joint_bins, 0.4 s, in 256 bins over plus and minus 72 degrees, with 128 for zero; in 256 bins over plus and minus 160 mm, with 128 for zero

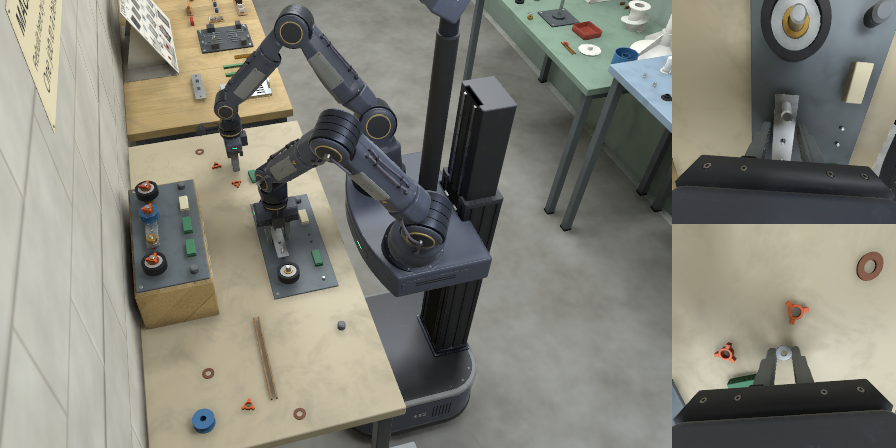R joints 8 35 -18 99 -13 41 -13, 453 -367 12, 0 0 -100, 0 -100 0, 22. L joints -31 47 3 106 -29 43 -33, 389 -16 28, 0 0 -100, -100 0 0, 37. Torso joints 530. Camera 551 1184 1304, -18 -68 -71, -97 26 0

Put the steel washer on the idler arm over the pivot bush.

124 123 127 129 127 133 130 0 128 123 130 128 130 134 126 87 128
